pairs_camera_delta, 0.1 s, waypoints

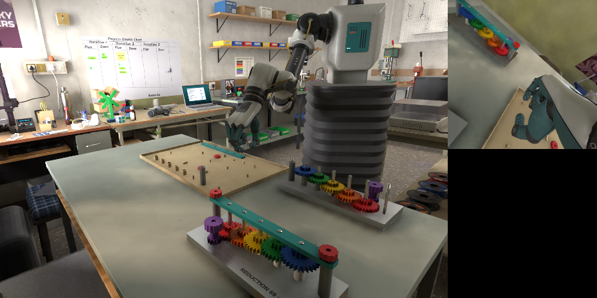R 63 7 741, 7 96 27, -69 24 -68, 16, tips 17 25 107, 17 69 108, 6 44 74, -10 40 66, -21 39 60. Base. Camera 1160, -3 -95 -30

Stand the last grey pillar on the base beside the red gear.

position x=-47 y=+3 z=+9 rotation rx=+1.0 ry=+2.5 rz=+2.1 grip=-1 thumb thumb_x=+0 thumb_y=+0 thumb_z=+0 index index_x=+0 index_y=+0 index_z=+0 middle middle_x=+0 middle_y=+0 middle_z=+0 ring ring_x=+0 ring_y=+0 ring_z=+0 little little_x=+0 little_y=+0 little_z=+0 | base forward=+0 left=+0 turn_left=+0.0
